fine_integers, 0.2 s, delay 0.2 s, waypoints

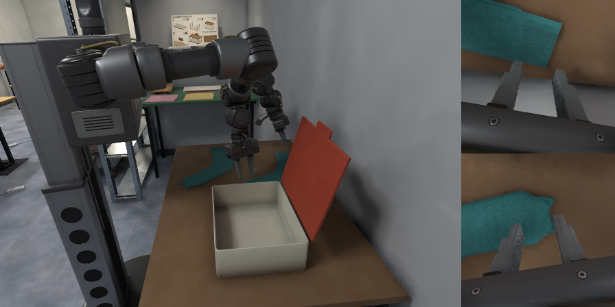R 469 -94 62, 9 -16 -98, -97 -22 -5, 37. L 728 133 63, 30 -16 -94, 35 93 -5, 37. Base. Camera 214 -906 546, 22 88 -43, 97 -25 -3
46930,-9399,6171,23850,-19165,2621,3719,72794,13268,6265,4916,27609,-1550,3707,0,0,0

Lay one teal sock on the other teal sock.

46850,-9366,5044,23919,-19168,2480,3719,72623,13279,5141,4815,27661,-1554,3707,1,-1,-5
